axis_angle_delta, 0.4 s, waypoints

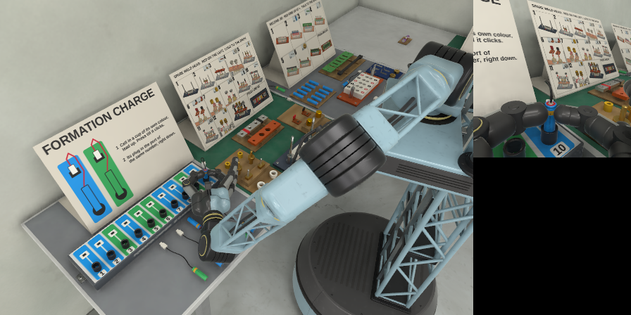R 628 268 77, 53 -85 0, -85 -53 0, 5, tips 0 -17 158, 30 95 176, 0 12 160, -30 96 176. Base. Camera 245 956 915, 27 -66 -70, -92 -38 1

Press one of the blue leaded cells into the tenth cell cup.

position: 0.0 0.0 -0.4; rotation: -0.70 0.67 0.23 0.1; gripper: 0.0; thumb: 0.0 0.9 -0.5; index: 0.0 0.0 0.0; middle: 0.0 -1.5 -0.9; ring: 0.0 0.0 0.0
base: 0.0 0.0 0.0
